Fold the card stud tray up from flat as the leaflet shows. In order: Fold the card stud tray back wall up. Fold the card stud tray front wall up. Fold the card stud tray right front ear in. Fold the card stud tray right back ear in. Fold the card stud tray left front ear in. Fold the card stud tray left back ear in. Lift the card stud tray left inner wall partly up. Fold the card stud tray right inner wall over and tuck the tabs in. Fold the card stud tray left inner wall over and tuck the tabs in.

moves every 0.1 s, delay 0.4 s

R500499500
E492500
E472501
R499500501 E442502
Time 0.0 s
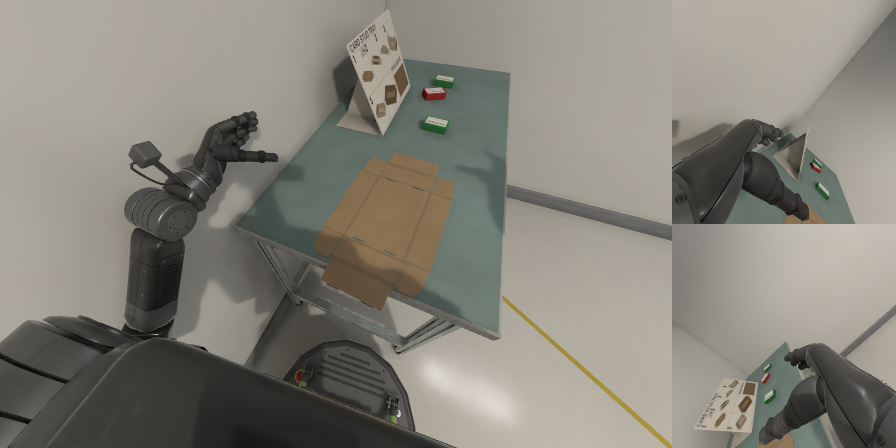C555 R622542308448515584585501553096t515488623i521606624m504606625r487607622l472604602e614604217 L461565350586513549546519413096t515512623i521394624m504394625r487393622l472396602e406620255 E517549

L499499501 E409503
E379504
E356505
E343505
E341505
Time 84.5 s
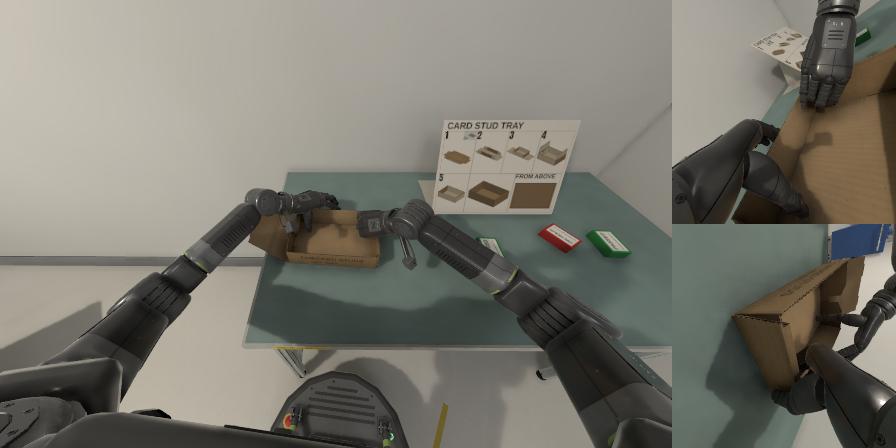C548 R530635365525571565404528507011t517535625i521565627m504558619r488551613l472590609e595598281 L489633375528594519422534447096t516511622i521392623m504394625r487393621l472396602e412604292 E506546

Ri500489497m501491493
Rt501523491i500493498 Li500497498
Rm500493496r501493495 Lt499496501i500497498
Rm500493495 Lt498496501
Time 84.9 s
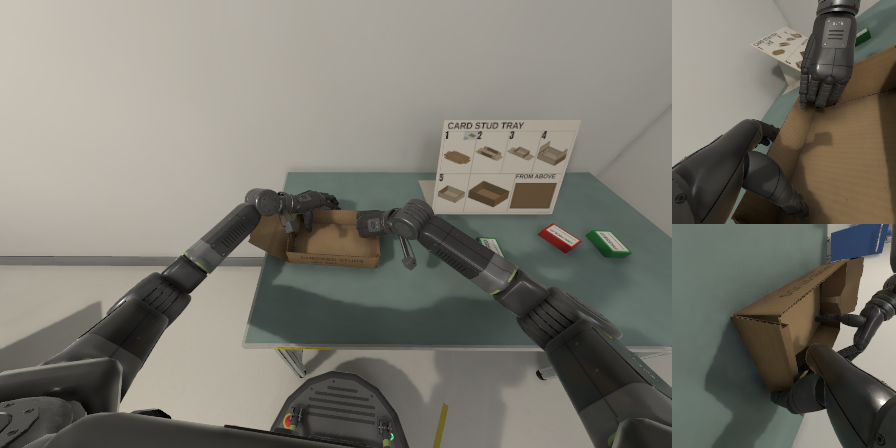C548 R529634365524571566404527506010t518534626i521562626m504556620r489549612l472590609e595598281 L489633375528594519422534447096t516511621i521392623m504394625r487393621l472396602e412604292 E506546

Li501497498
Lt497496501i501497498
Lt499496501i501497498
Lt498496501
Lt497496501i500497498
Lt499496501i500497498
Lt498496501i500497498
R501501500501500503500t498506498i499498499m499512508r499516511l501493500 Lt497496501
R502501500504500508500t498511496i499496498m499511508l501488500 Lt499497501i501497498
R502502500506499512500t499516494i499492497m500508506r499511507l500484500 Li501497498
R502502501507499513500r500502501l500484500 Lt497496501i501497498
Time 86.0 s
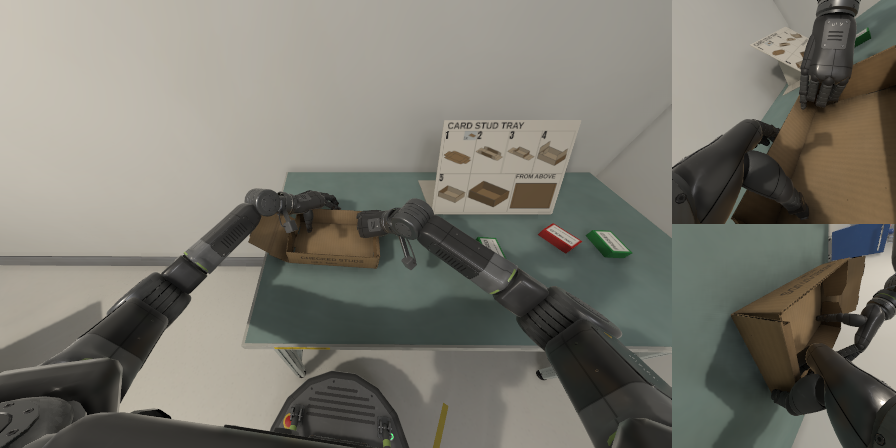C548 R530635365525571565404528507004t518536625i522557625m505553616r488548611l472590609e595598281 L489634375528594519422534447096t516511621i521392623m504394625r487393621l472396602e412604292 E506546

R501503501507499513500t501514495l500483500 Lt499496501i501497498
R501504501507499513500i499490497l500487500 Li501497498
R500505502508499511500t502513496 Li501497498
R500507502510499506500 Li501497498
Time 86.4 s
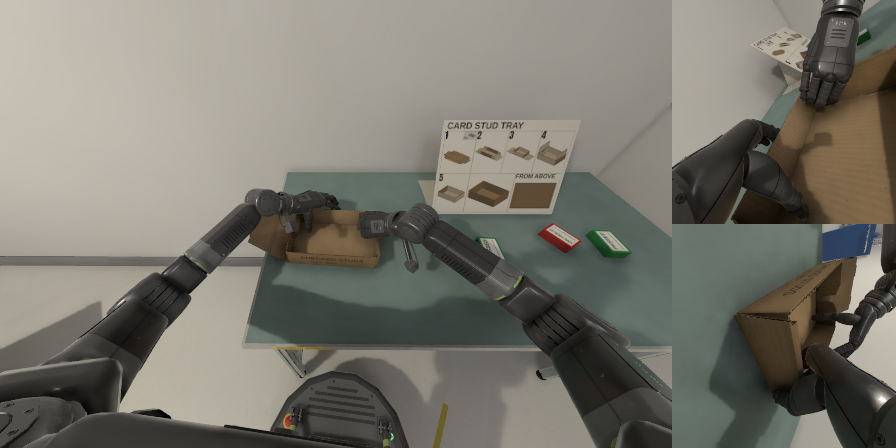C548 R530635365519571568402519507008t516537624i521558625m504563624r487562621l472577609e598600278 L489634375528594519422534448096t516512621i521392623m504394625r487393621l472396602e412604292 E506546

R499509503511499502500 Lt497496501i501497498
R499512503509500499500t504514495i500492497 Lt499497501i501497498
R500515503506500499500t501515494 Li501497498
Lt498497501i501497498
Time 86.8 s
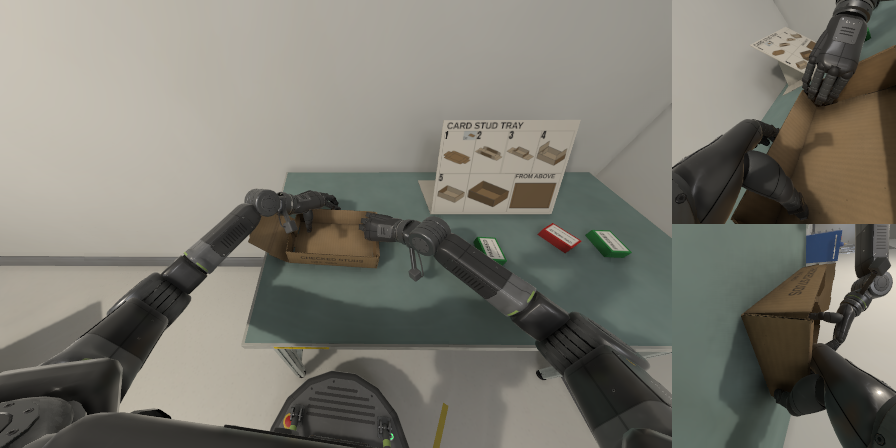C548 R530635365507566575400502507007t514538624i521558625m504562624r488561621l472559609e601603271 L489634375528594519422534448096t515511621i521392623m504394625r487393621l472396602e412604292 E506546

Lt499497501i501497498
Lt503497501i501497498
Lt498497501
Lt498497501
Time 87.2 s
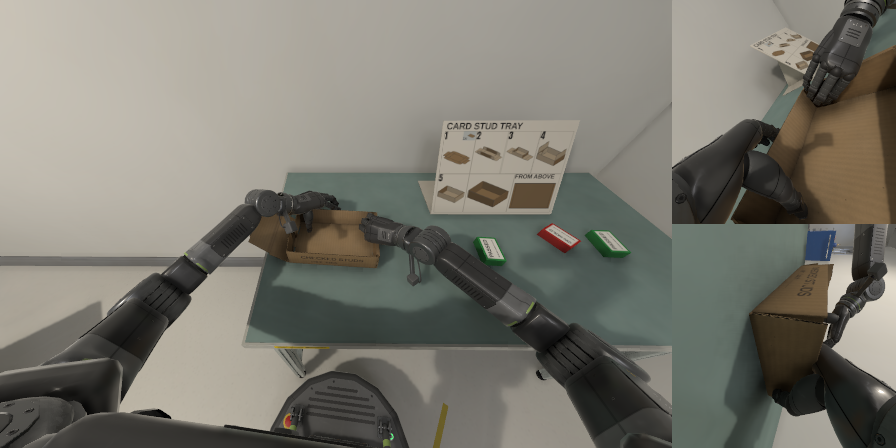C548 R530635366506559581400499508008t517537624i521556625m504562624r488561621l472559609e601606269 L489634376529594519422534448096t515511621i521392623m504394625r487393621l472396602e412604293 E506546

Lt500497501
R500513503t501512496i499495498 Lt498497501
R500507502500499499500t500505499i500498499 Lt499497501
R500501501494498499500t500499500i500501500
R500496501490499500500m500502500r500502500l500502500 Lt498497501
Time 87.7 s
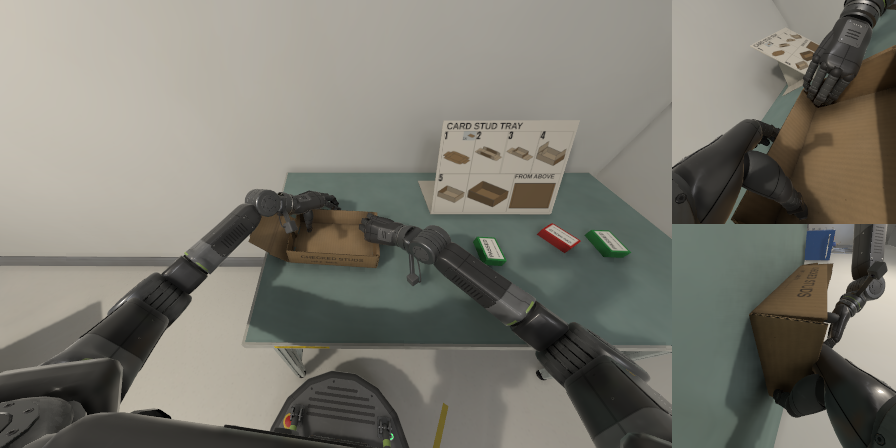C548 R530635366506560580400498508007t516537624i521556625m504562624r488561621l472559609e601605269 L489634376529594519422534448096t514511622i521393624m504394625r487393621l472396602e412604293 E506546

R500492501489499501500t501498500i500501500m500503500r500503500l500503500 L499512499t498496501i500496498
R499492500487499501500t501498500i500502500m500503500r500503500l500503500 L499502500502499498500t499496501i500499500
R500496499486499501500t500494500i500506500m500505501r500505500l500506500 L498490501502496498500i499500500
R499501499486500501500t500488500i500514500m500511501r500510500l501510500 L498475502502494498500t502497500i500501500
R499505498487500501500t500483500i500517500m500516501r500515501l500514500 L497461500501493498500t500501501
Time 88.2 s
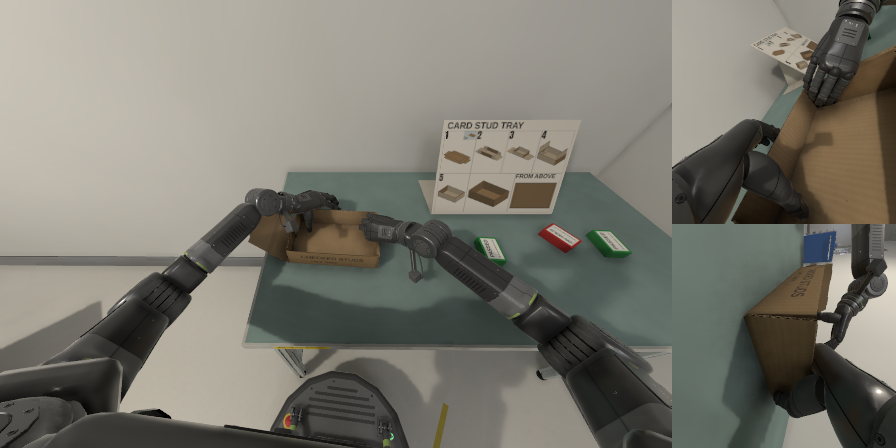C548 R530636365505567574400500507010t515535624i521558625m504563624r488562621l472559609e602602271 L489633375528594519422534447096t515512622i522393624m504394625r487393621l472396602e412604292 E506546

R499507497492500501500t500483500i500516500m500516501r500516501l499517500 L494454495501492499500t499504500
R500510497t500488500i500510500r500509500l500513500 L490451492500491500500t500504500
R501511498m500503500 L482455488500490500500t498502500
R501514499m500499500 L472462485499490501500t499501500
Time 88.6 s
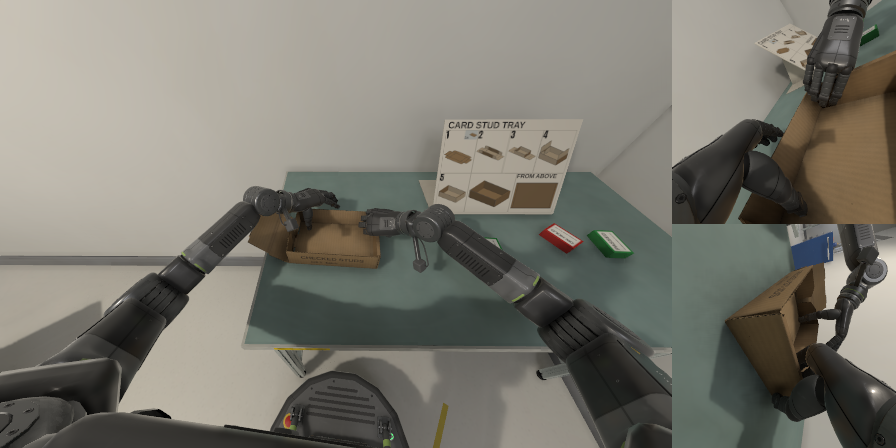C548 R531635363504580560400500507024t515529624i521566625m504570625r488569621l472567609e602598275 L488630375528594521425534444096t515508623i521394624m504394625r487393621l472396602e411604291 E506546

Ri501505501m500497500 L462477482499492501500t501500500
R501513500i502506501 L455489481500493500500t501500500
Ri502507501 L452500481499494500500
Ri503508501 L451502481499495500500
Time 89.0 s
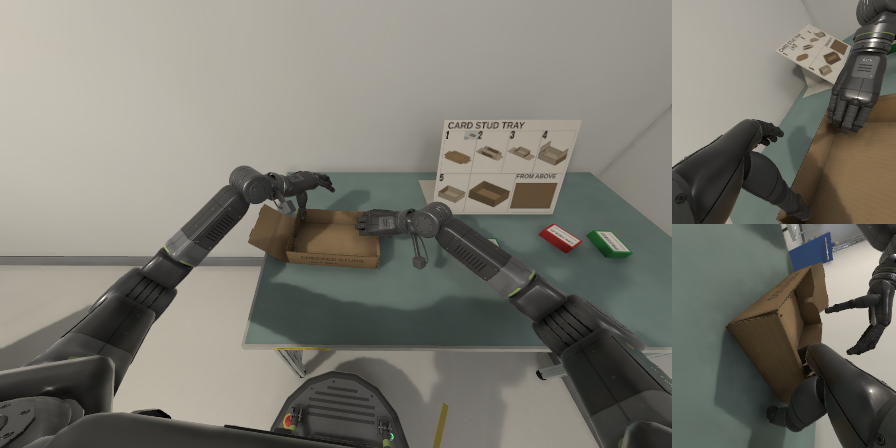C548 R530637363503583555400499507055t515512624i520578625m504585626r488583622l472584609e600598277 L484612373525594524432535435096t515512623i521394624m504394625r487393621l472396602e406599292 E506546

Ri503509501 L451502482499495500500
Ri503510501 L451503481500495500500
Ri504511501 L452503481500495500500
Ri504512501 L451503481499494500500e467471458
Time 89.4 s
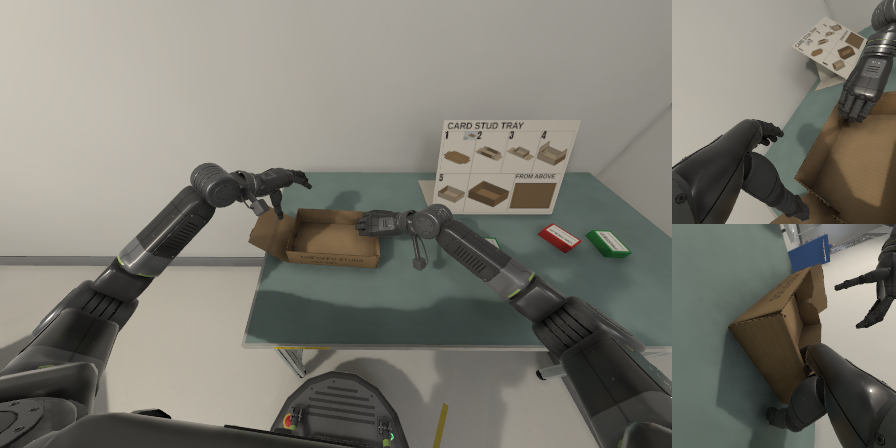C548 R530638363501583556400497506054t515511624i519578625m504582626r488583621l472584609e600598277 L468606366522594527439535428096t515512623i521394624m504394625r487393621l472396602e393596283 E506546

Ri505512501 L451503482499494500500e469463459
Ri505513501 L453503483499495500500e472453463
R500513500i506514501 L469502489500497501500
hold
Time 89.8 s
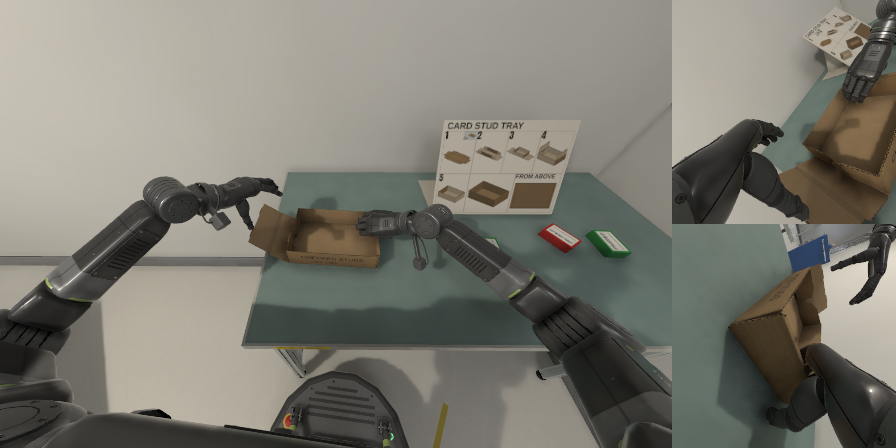C548 R530637364501583556400497506054t515511624i519578625m504582626r488583621l472584609e601598277 L448606358521594528445535424096t515512623i521394624m504394625r487393621l472396602e378589267 E506546

R500513500498500497500i506515501 L499501501
Ri506515500 L501501502499500500500
Ri506515500 L500501502
Ri506515500
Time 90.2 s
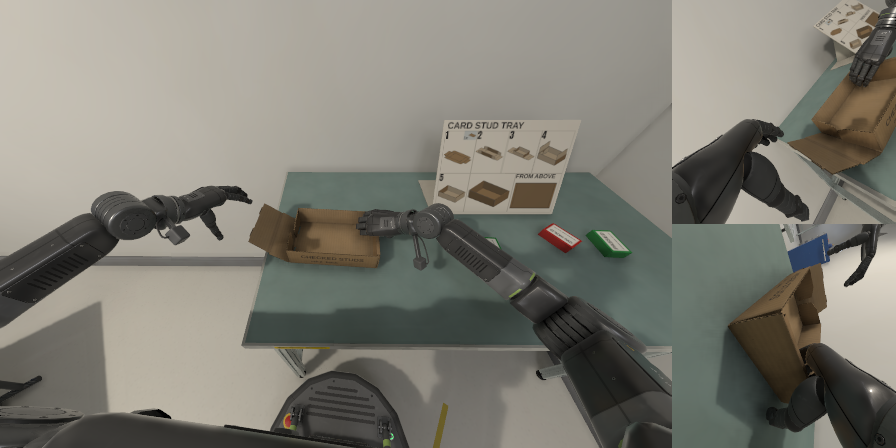C548 R531637364501583556400497507055t515511624i520579625m504582626r488583621l472584609e601598277 L431607351519594530450535421096t515512623i521394624m504394625r487393621l472396602e367573253 E506546

R499514499i506516500
hold
Ri506516499
Ri506516499
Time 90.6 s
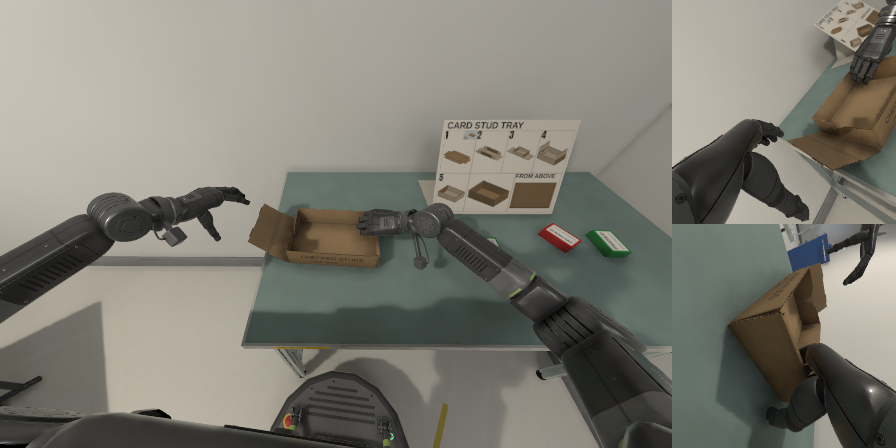C548 R531637364501583556400497507055t515511624i521580625m504582626r488583621l472584609e601598277 L430607351518594529450535421096t515512623i521394624m504394625r487393621l472396602e367572253 E506546

hold
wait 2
Ri506512500
hold
Ri506511500
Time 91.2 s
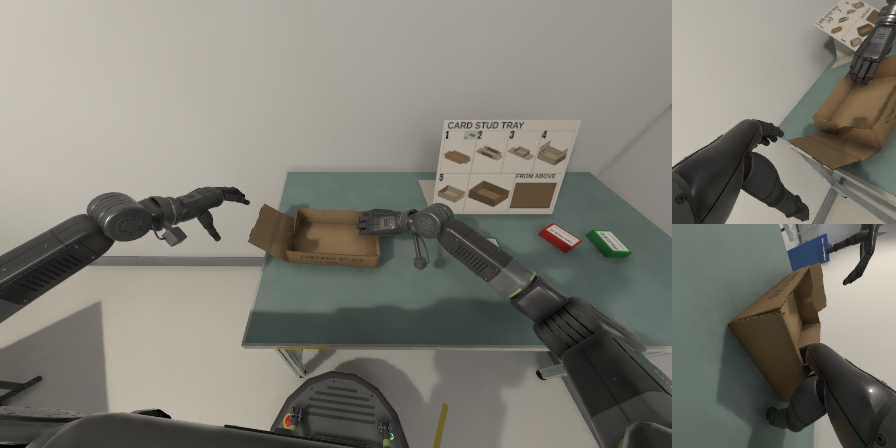C548 R531637364501583556400497507057t515511624i521584626m504582626r488583621l472584609e601598277 L430607351518594529450534421096t515512623i521394624m504394625r487393621l472396602e367572253 E506546

hold
hold
Ri506510499
hold
hold
Ri506509500
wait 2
Ri506508501
hold
Ri505508501
L498508500
R502514498 L492527497
R503514497i505508501 L488545496
L490555497
Ri506506500 L500547499
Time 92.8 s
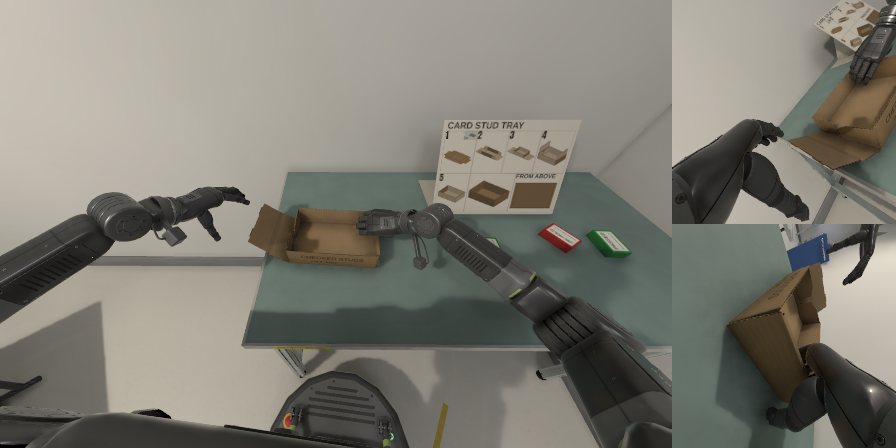C548 R530637364501583556400497507057t515511624i521583625m504582626r488583621l472584609e601598277 L430607351518594529450534420096t515512623i521394624m504394625r487393621l472396602e367572253 E506546

Ri506505500 L515524499
Ri506504500 L527497499
L532481499
Ri506503500 L533477499
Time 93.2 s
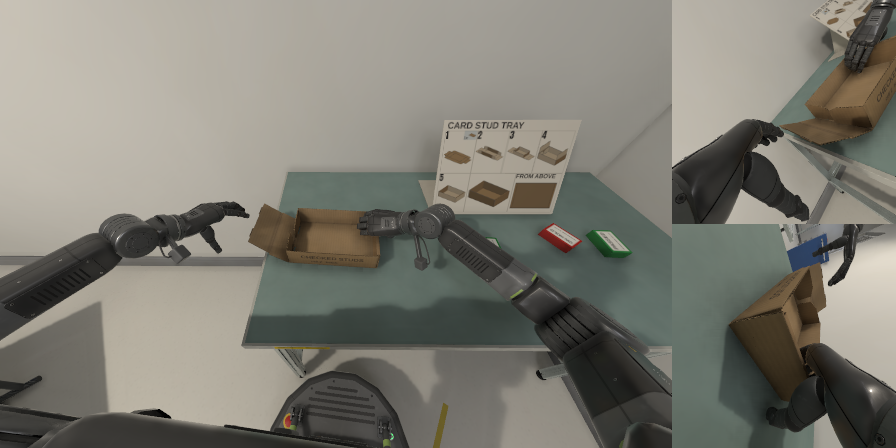C548 R531637364501583556400496507058t515511624i520585626m504582626r488583621l472584609e601598276 L427621349518594529450535420096t515512623i521394624m504394625r487393621l472396602e367575250 E506546

L537479500501501500500
L541484501501501499500
Ri507502500 L544488503500500500500i500501500
Ri507502500 L542492504497501501500
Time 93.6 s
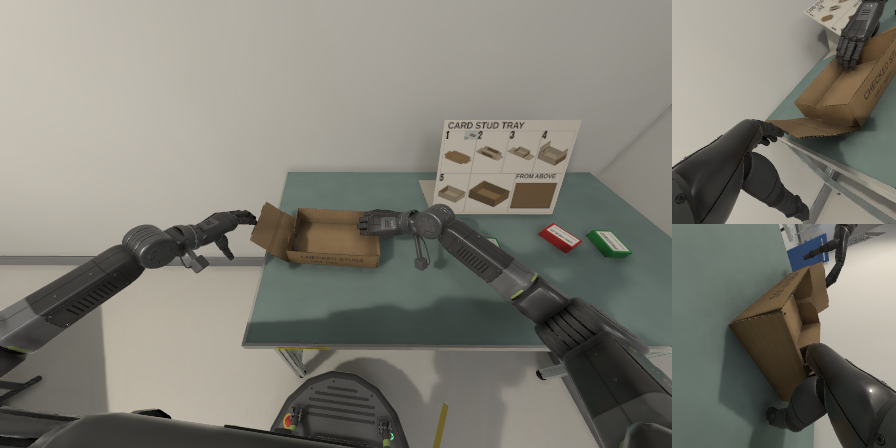C548 R531637363501583556400496507058t515511624i520585626m504582626r488583621l472584609e601598276 L435625348518594529450535421096t515512623i521394624m504394625r487393621l472396602e371585250 E506546

Ri507501500 L538495505495503503500i500501500
L531499504493505505500i500501501
Ri506500501 L525502504492506506500i500501501
L521506504491508506500i501501500
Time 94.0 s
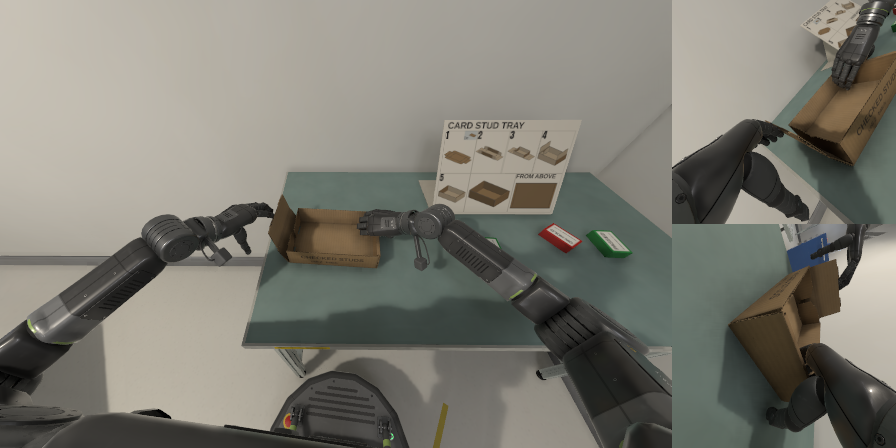C548 R531637364501583556400496507058t515511624i520585625m504582626r488583621l472584609e601598276 L450618348519594530450535421096t515512623i521395624m504394625r487393621l472396602e378595257 E506546

Ri506500501 L517509503491511506500i501498499
Ri506500501 L513512501492513507500i502497499
Ri506499501 L509514495492514508500i502498500
L507515493492515508500i503501500
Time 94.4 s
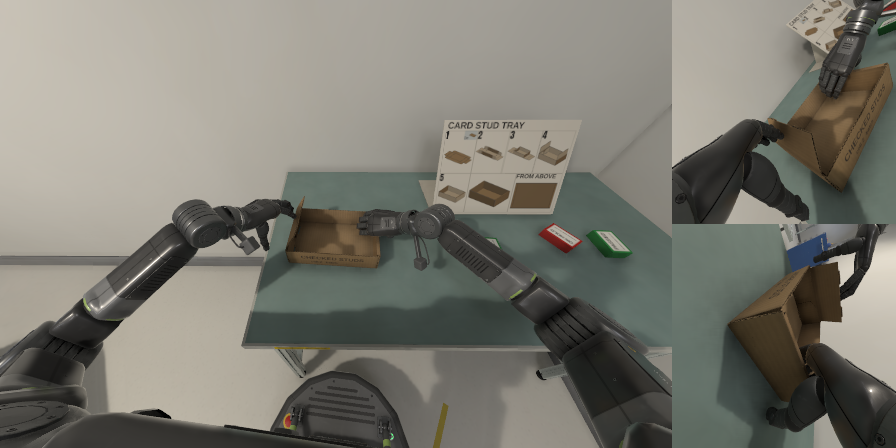C548 R531637364501583556400496507057t515511624i521584625m504582626r488583621l472584609e601598276 L462617349515597521444526421096t515512623i520399625m504394625r487393621l472396602e387600269 E506546

L504515495492517508500i502504501
L502513500494515506500i501500500
Ri506498501 L501508501497509504500i499497500m501502501
Li499496499
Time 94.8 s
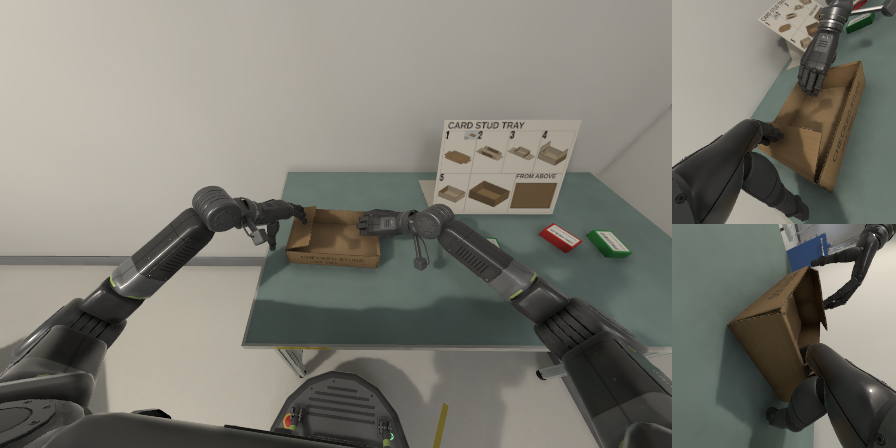C548 R531637363501583556400496507057t515511624i521584625m504582626r488583621l472584609e601598276 L467621349508599509431512429096t515512623i520396624m504393625r487393621l472396602e392599278 E506546

Li499497499m501502501
Ri505498500 L500501501499500500500
Li500497499m501503501
Ri505497500
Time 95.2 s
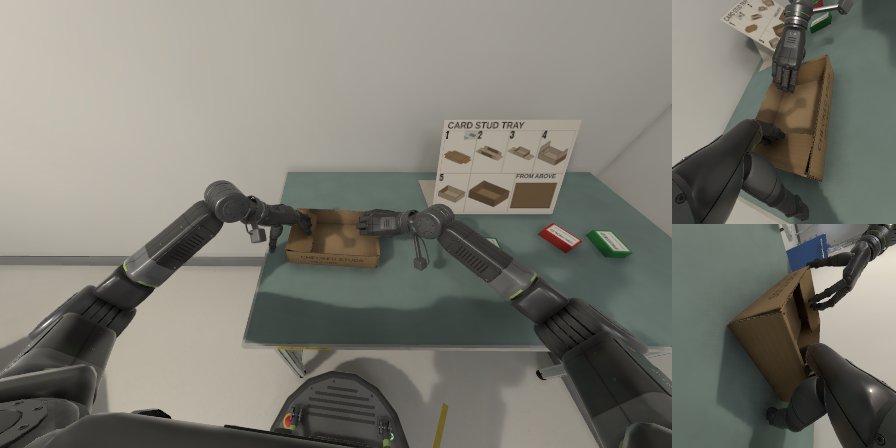C548 R531637363501583556400496507057t515511624i521584626m504582626r488583621l472584609e601598276 L468626347501600501418501443096t515512623i522397625m504393625r487393621l472396602e394598282 E506546

hold
Lm500503501
hold
Lm500504501
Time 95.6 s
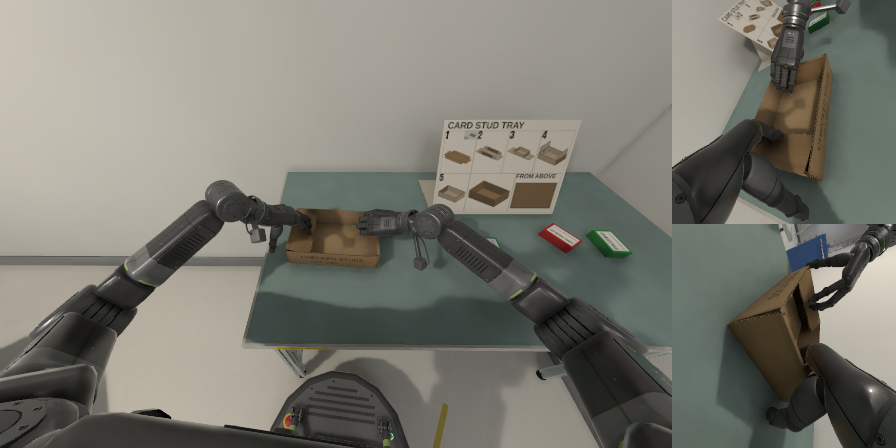C548 R531637364501583556400496507057t515511624i521583625m504582626r488583621l472584609e601598276 L468626347500600500418501443096t515512623i521397625m504392625r487393621l472396602e394598282 E506546

Ri505496501
hold
hold
Ri505496500 Lm500504500
hold
hold
L500500500
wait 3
Lm499504501
hold
Ri505495501 Lm499505501
hold
hold
Ri504495500
hold
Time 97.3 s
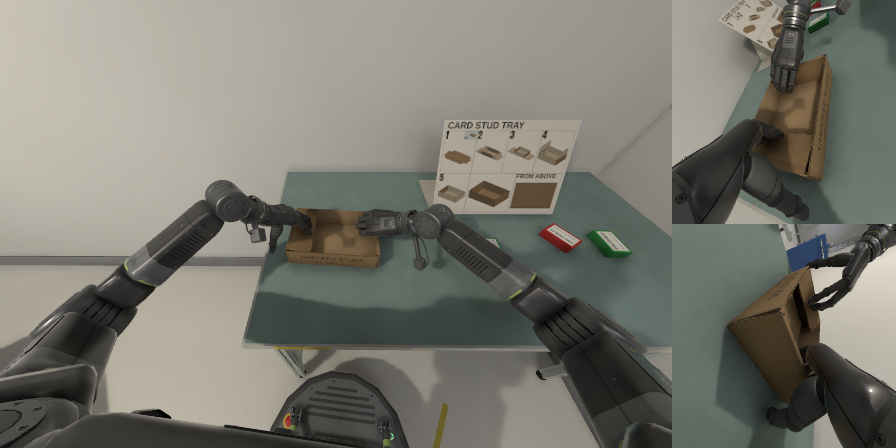C548 R530637363501583556400496507057t515511624i521583626m504582626r488583621l472584609e601598276 L468626347501600500418501443096t515512623i521396625m504394625r487393621l472396602e394598282 E506546

hold
Lm500504501
hold
hold
hold
hold
hold
hold
hold
Lm499504501
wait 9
Ri505495500
hold
hold
hold
hold
hold
hold
Ri504494501
hold
hold
hold
hold
hold
Ri505495500 L499503504504506503500t500491502i500505501m500506500r500505500l500503502
L498505508508512506500t500485502i500510501m500510500r500511500l500507504
L497506512511515507500t500485501i500510500m500512500r500512500l500509504
L498506515513515507500t500489500i500507499m499513500r500512500l500509504
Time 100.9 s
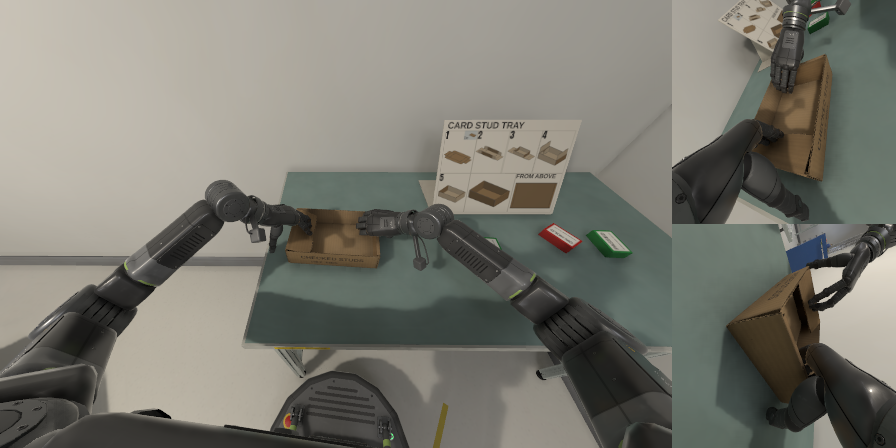C548 R530637363501583556400496507056t515511624i521582626m504582626r488583621l472584609e601598276 L468626347501600500418501443096t515512623i521396625m504394625r487393621l472396602e394598282 E506546

L498506517514515507500t500491499i500509499m499513500r500513500l500508503
L498505518514514506500t500489500i500511500m499513501r500512500l500510502
L498503515512512505500t500499500i500499500m499500501r500501500
L499503512509509505500t500495500i500500501m500499500r500498500l500499500
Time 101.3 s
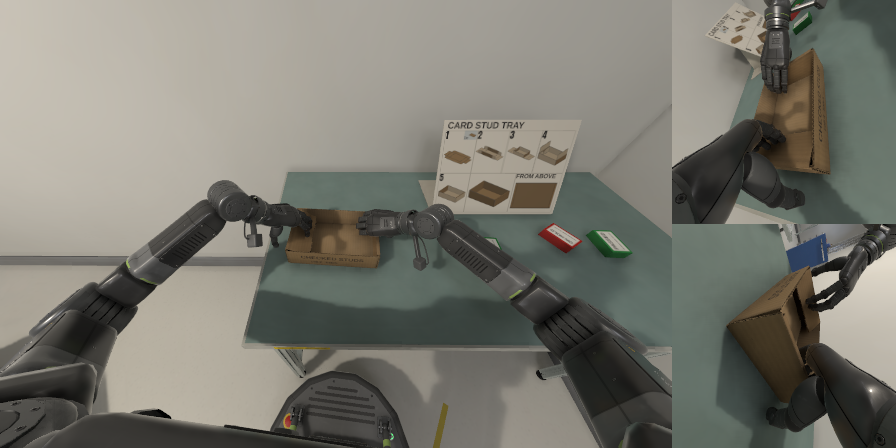C548 R530637364501583556400496507057t515511624i521583625m504582626r488583621l472584609e601598276 L467627351495599512410501457078t515497625i521407626m505401625r488405621l472405607e394597283 E506546

L499502511508508505500
L500502511508508504500t500494500i500506500m500502500r500501500l500499500
L500501513510510506500m500502500
L501502514512511508500i499505500
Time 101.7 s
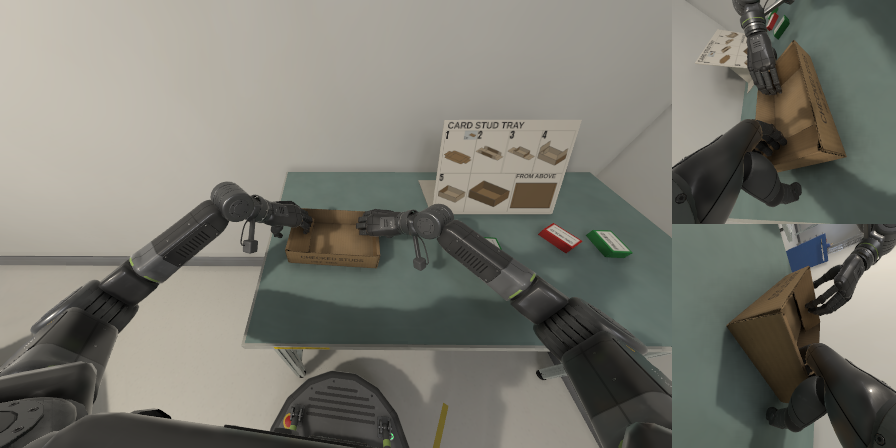C548 R530637364501583556400496507057t515511624i521583625m504582626r488583621l472584609e601598276 L466629356492596528404500472061t515488625i521413625m504411626r488416621l472415609e394597284 E506546

Ri504494500 L501502516514513508500r500501500
L501503515514513508500
L501503513513512507500r500501500
L502504510513510508500r500501500
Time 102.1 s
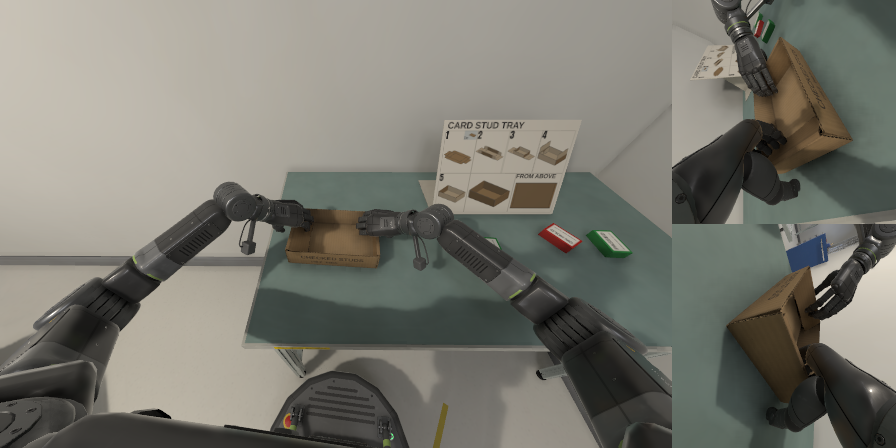C548 R530637364501583556400496507056t515511624i521582625m504582626r488583621l472584609e601598276 L466629360491591540401497484058t515483625i522411625m504410625r488414621l472413609e395596285 E506546

L504512509511509511500t500497499i500507500m500503500l500503500
L506519508509507514500r500501500
L505516506506504511500t500497500i501506500m500504500l500503500
Lt500497500i501505500m500503500r500501500l500503500
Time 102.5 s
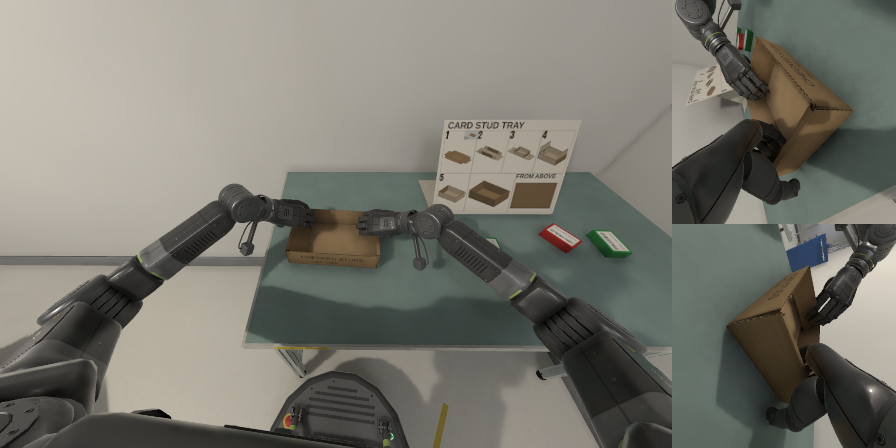C548 R530637363501583556400496507056t515511624i521582625m504582626r488583621l472584609e601598276 L467629367491580559401488501057t515483625i521412625m504411625r488415621l472413609e396596286 E506546

Lt500497500i501505500m500503500l500503500
Lt500497500i500505500m500503500r500501500l500503500
Lt500497500i500506500m500503500l500502500
Lt500497500m500503500r500501500l500502500
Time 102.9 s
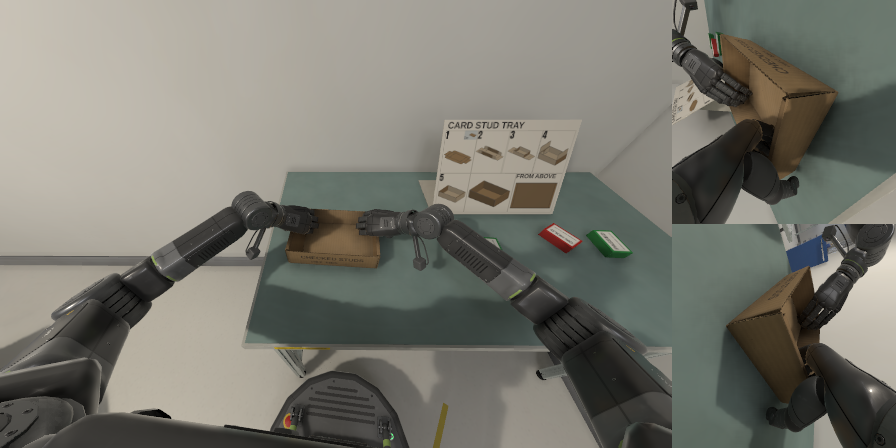C548 R530637363501583556400496507056t515511624i521582625m504582626r488583621l472584609e601598276 L469634369485572568404474507050t515480624i520417625m504414625r488416621l472416609e399597287 E506546

Lt500497500i501506500l500502500
Ri505494501 Lt500507500m500505500r500506500l500501500
Lt502487500i501499500m500508501r499509500
Lt503480497i500503500m499509500r497509501
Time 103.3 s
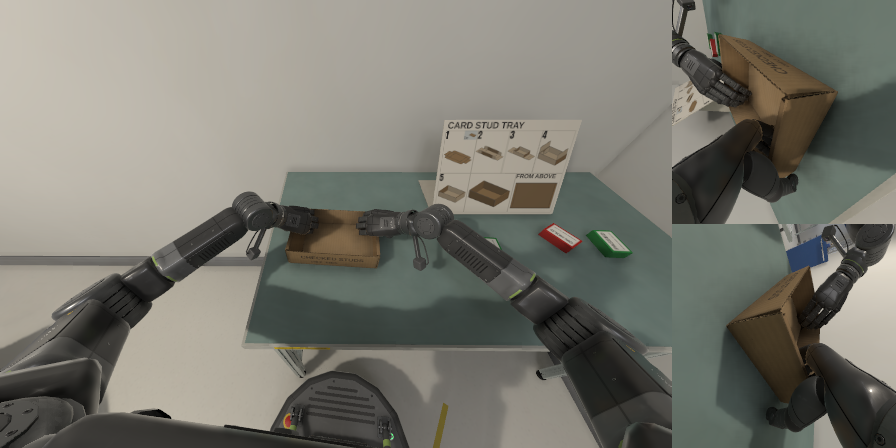C548 R530637363501583556400496507056t515511624i521582625m504582626r488583621l472584609e601598276 L469634369485571569404473507042t515476624i520419625m504418625r488417621l472420609e399598287 E506546

Lt503479496i501508500m500513496r499513497
Lt503478493i501509501m500513496r500513497
Ri505494500 Lt503475491m501513496r501512496
Lt502475491m501512495r501512495
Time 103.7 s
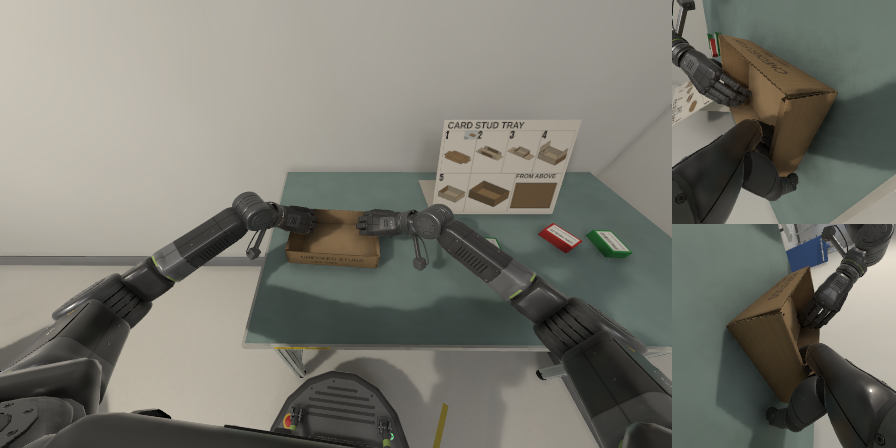C548 R530637363501583556400496507056t515511624i521582626m504582626r488583621l472584609e601598276 L469634369485571569404473507039t516475624i521419625m504423626r487423622l472422609e399598288 E506546

Lt500475490m501513495r502511495
Lt499475490r502511494
Ri505495500 Lt498474490m501512496
Lm501511496r502511494
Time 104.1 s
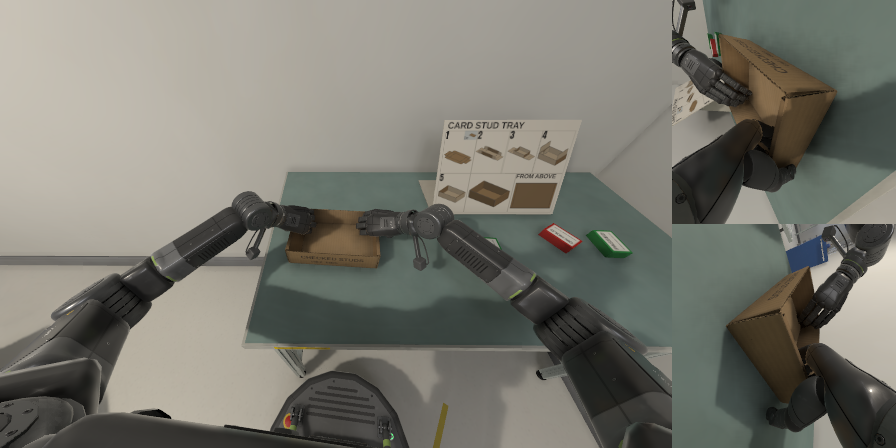C548 R530637364501583556400496507056t515511624i521582626m504582626r488583621l472584609e601598276 L468634369485571569404473507022t518462624i521421627m504428625r487440618l472422609e399597288 E506546

hold
hold
L501502500499500500500t497484494i499505499m500507501r500509497
Lt499475488i499511499r501511494
Ri504495500 L501502501m500506501
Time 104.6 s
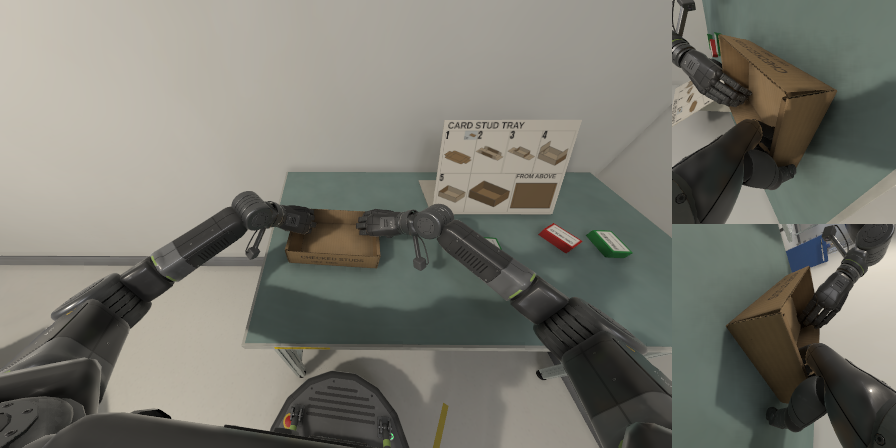C548 R530637364501583556400496507056t515511624i521582625m504582626r488583621l472584609e601598276 L468634369485571569404473507021t518462625i522422627m504430624r488442616l472422609e398597288 E506546

hold
Li500508499m500506499r501509495
hold
hold
hold
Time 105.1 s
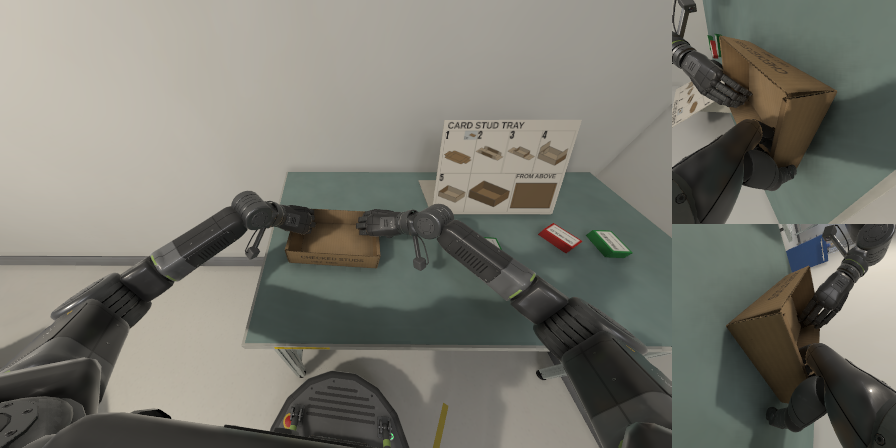C548 R530637364501583556400496507056t515511624i521582625m504582626r488583621l472584609e601598276 L469634369486571569404473508021t518463625i521424627m503431627r487443616l472422609e398597288 E506546

hold
Ri505495500 Lt500476490i500511499m501508500r502511494
Lt500475489i500510500m501509499
hold
Lr501510494
Lt499473488
Ri505494500 Lr501509495
Lr501508496
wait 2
Ri504494501 L499503501499499495500t499486495i500505500m500504499r501504498
L498503501499499489500t500501500i500501500m500501500r501500500
L497503502499499485500i500499500m500499500r500499500l500499500
L497503502498499487500t501501500i500497500m500497500r500499500l500498500
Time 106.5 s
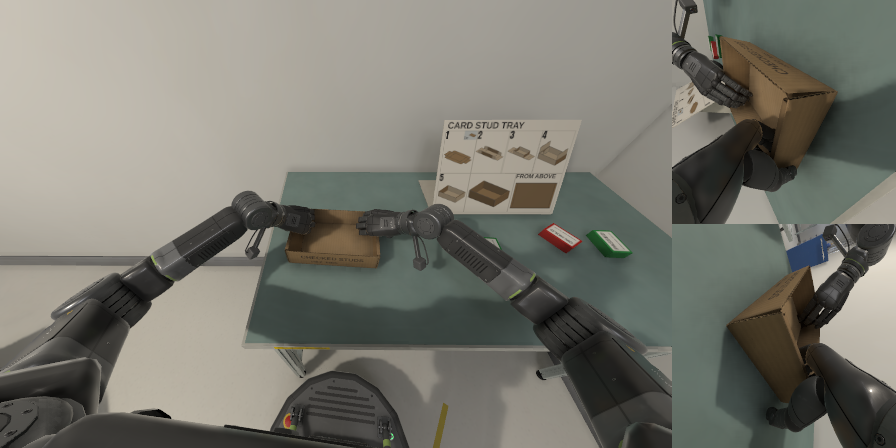C548 R530637364501583556400496507057t515511624i521583625m504582626r488583621l472584609e601598276 L469634369486571569404473508021t518464625i521425628m503432628r487445614l472422609e398597288 E506546

Ri505494500 L498502502499499496500t501501500m500497500r500499500l500497500
L500501501500499507500t500502500i500496500m500497500r500499500l501498500
Ri505494500 L502500501501499514500t499510499i500497498m500495498r500490503l500491500
L503499501501500514500t498514499i500495498m501492498r500486504l500490499
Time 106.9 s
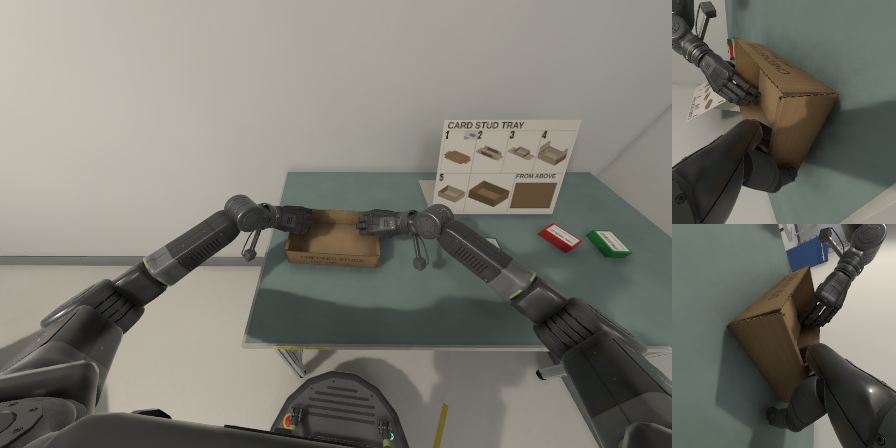C548 R530637364501583556400496507057t515511624i521583625m504582626r488583621l472584609e601598276 L469635369496573568401487508024t517467625i521425628m503432628r487443615l472421609e396598285 E506546

L502500501501500509500t498513499i500497498m501492498r501480505l501493499
L501500501500500504500t498507500i500499499m501497499r501487503l501497499
Li501501499m500501499r501495502l501498499
Li501502499r500501500l500501500
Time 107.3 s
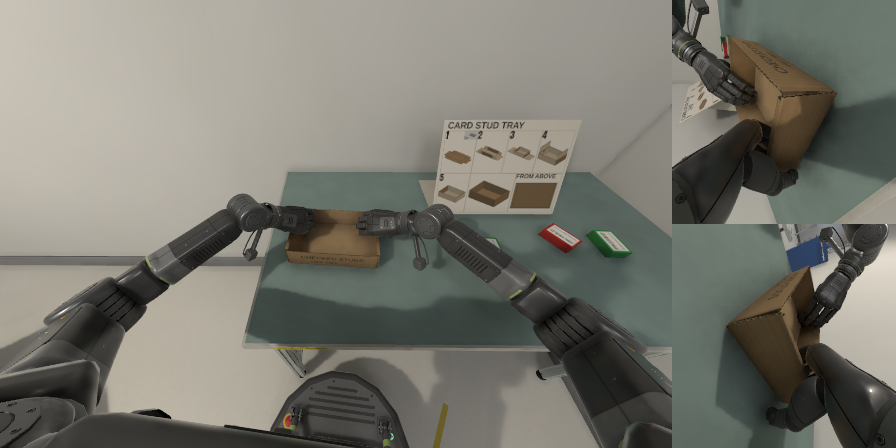C548 R530637363501583556400496507056t515511624i521582625m504582626r488583621l472584609e601598276 L469635369489572568403478508034t517473625i521420627m503427627r486435617l471413610e397598286 E506546

Lm500502500r500503500l500503501
L500500500t502484500i500500501m500507501r500509501
Ri504494501 Lt502477498m500511498r498511499
Lt504471492i500506501m500513496r499513497
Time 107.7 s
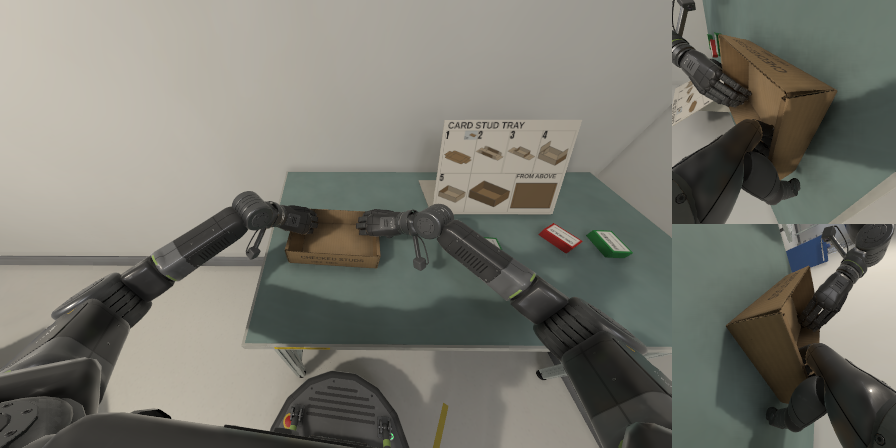C548 R530637363501583556400496507056t515511624i521582625m504582626r488583621l472584609e601598276 L469634369485571568404473508047t515483625i520419625m504422625r487420622l472409608e399597288 E506546

Lt504472489i502506501m501513495r500513496
Lt504472487i502514498m501512495r501512496
Lt503472487i503514498r502512495
Ri505495500 Lt502473486i502513498r502511494
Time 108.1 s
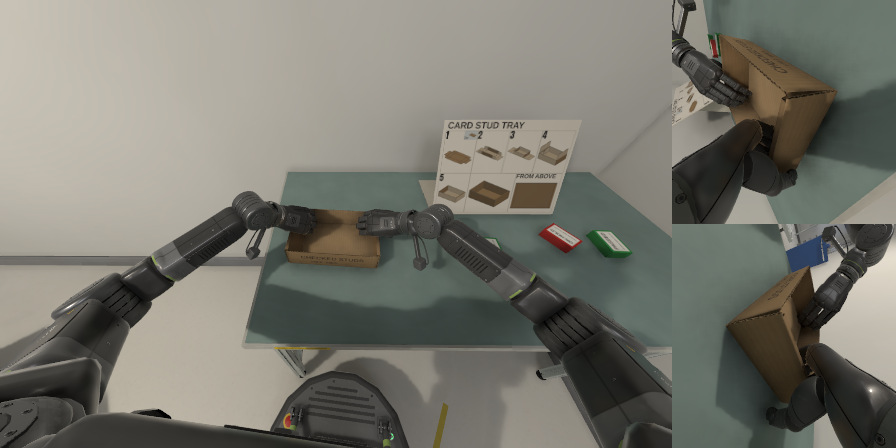C548 R530637363501583556400496507056t515511624i521582626m504582626r488583621l472584609e601598276 L469634369485572568404473508027t517466624i520419626m503429625r486431621l472411609e399597288 E506546

Lt502473486i501511499r502511494
Li500508499m501509497r501511494
Ri504496500 Lm501508497
Li500506499
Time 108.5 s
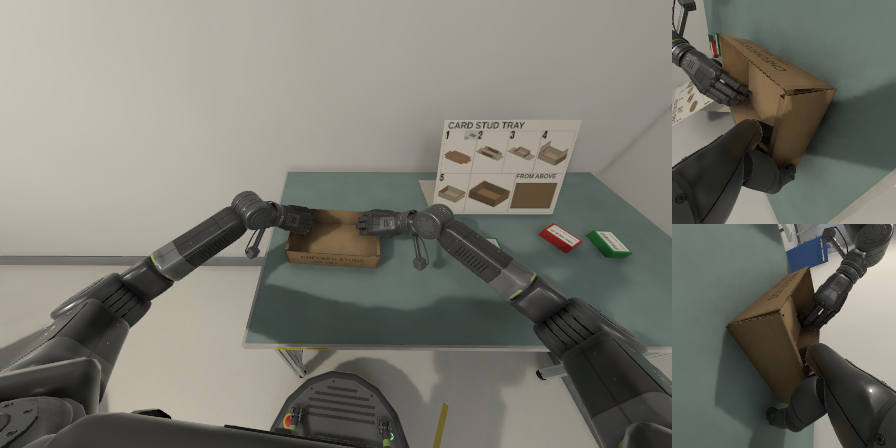C548 R530637363500583556400496507056t515511624i521581626m504582626r488583621l472584609e601598276 L468634370486571569404473508019t519462623i523424626m504432623r487442617l472412609e399597288 E506546

hold
hold
hold
Ri505497500
